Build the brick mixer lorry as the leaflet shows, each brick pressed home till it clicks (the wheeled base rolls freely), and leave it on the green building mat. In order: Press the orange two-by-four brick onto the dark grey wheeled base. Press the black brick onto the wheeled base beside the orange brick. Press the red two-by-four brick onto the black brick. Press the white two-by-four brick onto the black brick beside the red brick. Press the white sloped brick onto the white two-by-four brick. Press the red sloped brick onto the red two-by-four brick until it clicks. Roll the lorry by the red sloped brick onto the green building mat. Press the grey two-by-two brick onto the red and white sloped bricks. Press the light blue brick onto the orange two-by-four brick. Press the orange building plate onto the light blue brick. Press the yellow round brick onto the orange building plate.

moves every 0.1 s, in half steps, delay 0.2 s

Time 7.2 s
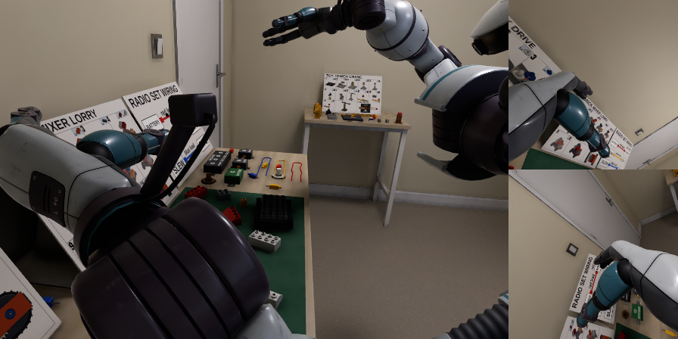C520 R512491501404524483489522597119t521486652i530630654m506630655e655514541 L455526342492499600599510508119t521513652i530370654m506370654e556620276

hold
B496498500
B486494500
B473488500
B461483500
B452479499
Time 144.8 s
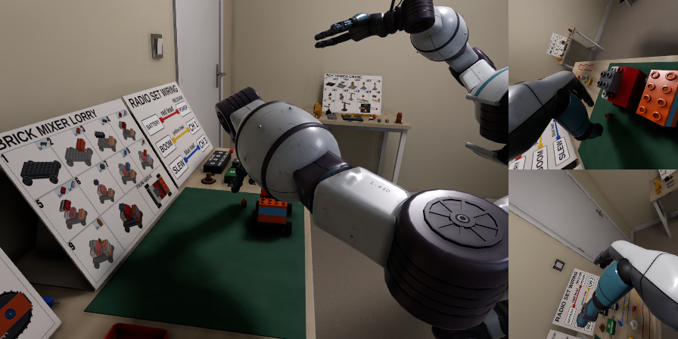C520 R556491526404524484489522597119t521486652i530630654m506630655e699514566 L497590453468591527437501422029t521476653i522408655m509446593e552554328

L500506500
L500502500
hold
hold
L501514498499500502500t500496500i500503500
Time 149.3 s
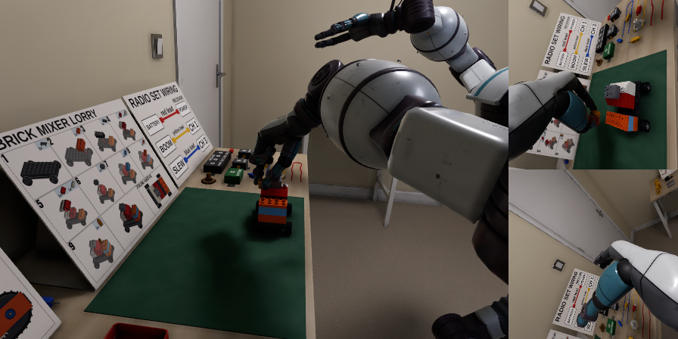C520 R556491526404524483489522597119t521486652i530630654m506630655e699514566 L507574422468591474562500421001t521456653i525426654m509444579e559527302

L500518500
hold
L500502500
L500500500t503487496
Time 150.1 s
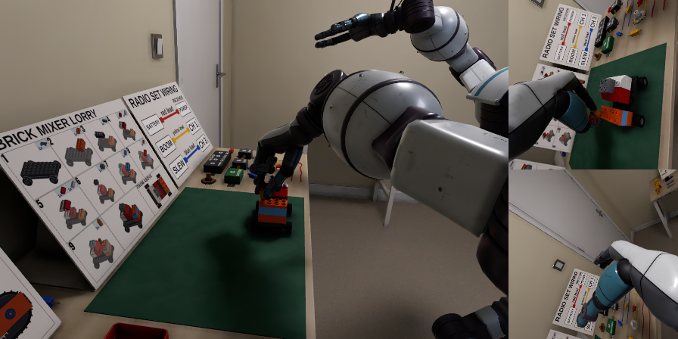C520 R556491526404524484489522597119t521486652i530630654m506630655e699514566 L507577422468591473563499422001t522456653i525426654m509444579e559529302

L502508497506500506500
L500506496506500506500
L499508497
L500506500
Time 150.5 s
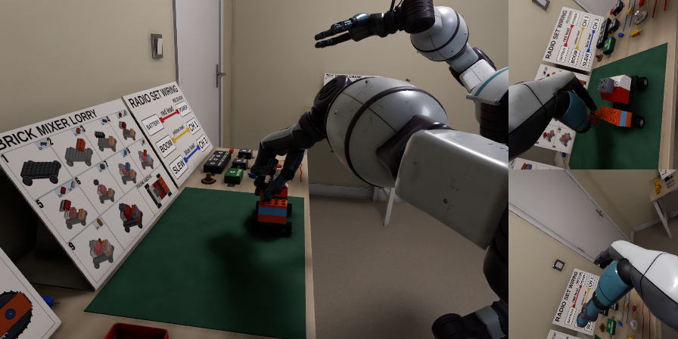C520 R556491526404524483489522597119t521486652i530630654m506630655e699514566 L507579421464590477562505422001t522456653i525426654m509444579e560532299

L499506502
L500504500
hold
L500502500
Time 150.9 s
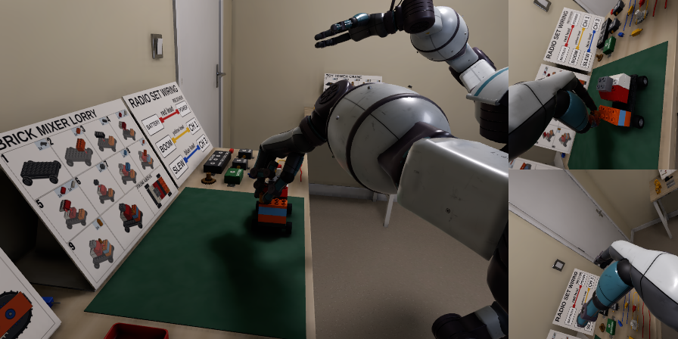C520 R556491526404524484489522597119t521486652i530630654m506630655e699514566 L507580421464590477562505422001t522456653i525426654m509444579e560533299

hold
hold
hold
hold
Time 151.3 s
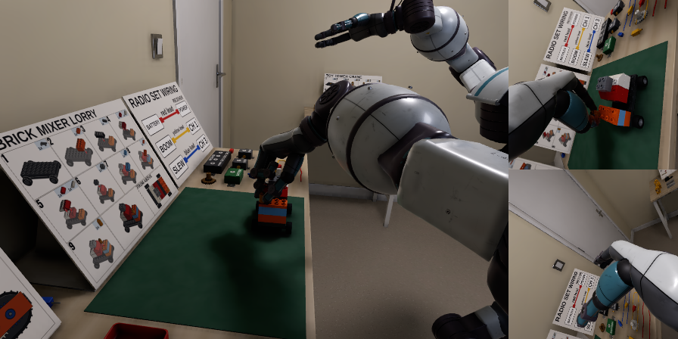C520 R556491526404524484489522597119t521486652i530630654m506630655e699514566 L507580421464590477562505422001t522456653i525426654m509444579e560533299

hold
L500504500
L500508500
L500510500
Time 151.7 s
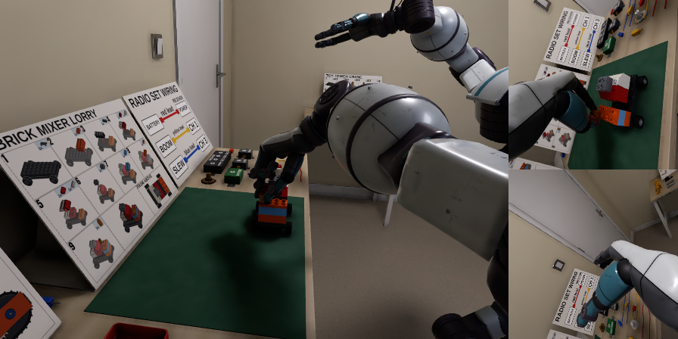C520 R556491526404524484489522597119t521486652i530630654m506630655e699514566 L507580421464590477562505422001t522456653i525426654m509444579e560533299

L500510500
hold
hold
L498504499
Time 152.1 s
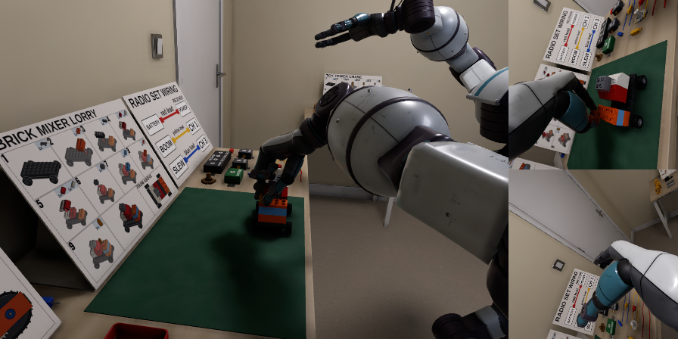C520 R556491526404524484489522597119t521486652i530630654m506630655e699514566 L507581421464590477562505422001t521456653i524426654m509444579e560534299

hold
hold
hold
Lt503490497i501510497
